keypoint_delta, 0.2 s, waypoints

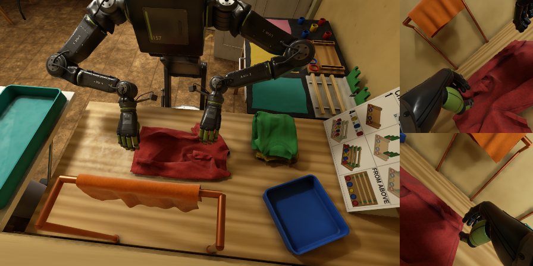R -258 733 388, 2 95 -31, 6 -31 -95, 22, tips 15 28 124, 21 65 125, 4 65 125, -13 66 122, -28 68 110. L 21 726 415, -8 95 -30, 24 31 92, 22, tips 15 -28 124, 21 -65 125, 4 -66 125, -13 -66 121, -27 -68 109. Base. Camera 812, 0 86 52, 100 0 0

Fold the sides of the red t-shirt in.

R501496510500498493500500501t500500500i500500500m500500500r500500500l500500500 L501496509499499495501501503t500501500i500500500m500499500l500500500 B481500500
